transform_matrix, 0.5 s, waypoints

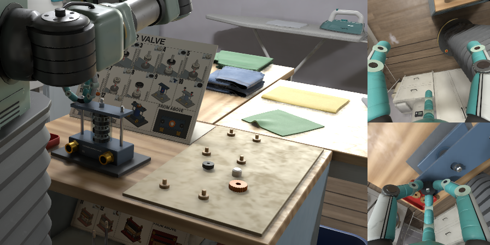R 539 -80 1017, 0 0 -100, -100 9 0, 22, tips 0 -20 146, 16 8 146, -16 10 146. L 360 276 1176, 0 0 -100, 0 -100 0, 142, tips 0 82 147, 71 -41 147, -71 -41 147. Base. Camera -762 -519 1429, 94 12 -33, 15 -99 7
right matrix: -0.085 -0.996 -0.004 0.539 -0.996 0.085 -0.003 -0.080 0.003 0.004 -1.000 1.017; gripper: 0.022; thumb: 0.000 -0.020 0.146; index: 0.016 0.008 0.146; middle: -0.016 0.010 0.146
left matrix: 1.000 0.000 -0.002 0.360 0.000 -1.000 -0.002 0.276 -0.002 0.002 -1.000 1.176; gripper: 0.142; thumb: 0.000 0.082 0.147; index: 0.071 -0.041 0.147; middle: -0.071 -0.041 0.147
base: 0.000 0.000 0.000

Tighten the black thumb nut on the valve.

right matrix: -0.215 -0.977 -0.006 0.540 -0.977 0.215 -0.004 -0.080 0.005 0.005 -1.000 1.017; gripper: 0.008; thumb: 0.000 0.001 0.135; index: -0.009 -0.005 0.130; middle: 0.007 -0.010 0.128
